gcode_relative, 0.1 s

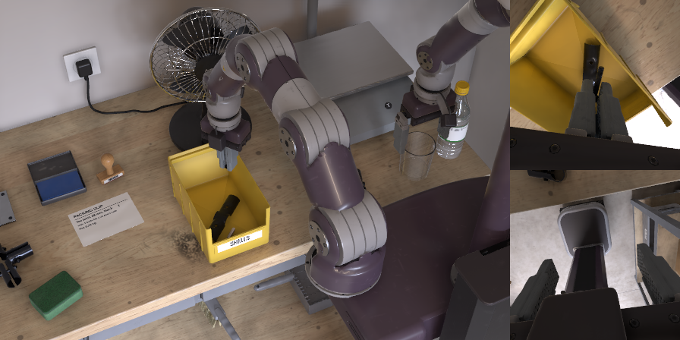R 311 -131 268, 1 0 -100, 0 -100 0, 94. L 515 216 157, -2 -1 -100, -80 -60 2, 8. Camera -644 653 1469, 62 -27 -73, -41 -91 -2

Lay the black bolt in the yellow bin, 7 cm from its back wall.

T2 G91 G1 X6.6 Y10.2 Z0.1 A0.1 B0.1 C1.3 S0.0
